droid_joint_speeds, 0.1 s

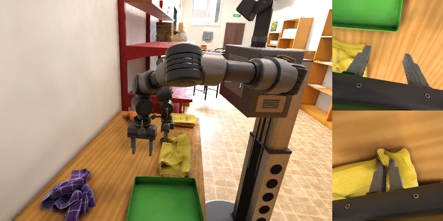R joints 82 19 -120 105 -61 -16 6, 427 -154 824, 0 0 -100, -20 -98 0, 8. L joints 99 19 -119 91 -64 8 60, 554 177 952, 0 0 -100, 98 -21 0, 60. Torso joints 808. Base. Camera 526 892 1414, -8 -93 -36, -100 7 4

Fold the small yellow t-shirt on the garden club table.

[0.03, 0.03, 0.01, 0.07, -0.02, 0.00, 0.04, 0.93, 0.00, 0.00, 0.00, 0.00, 0.00, 0.00, 0.00, 0.45, 0.000, 0.000, 0.000, 0.00]
